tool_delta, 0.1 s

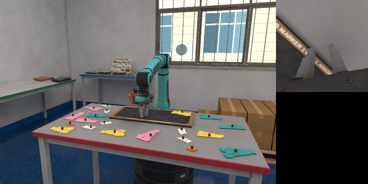R 35 407 1218, 1 100 0, -72 1 -69, 28. Base. Camera 477, 0 21 98, 100 0 0

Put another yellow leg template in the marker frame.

R488593504499499529500
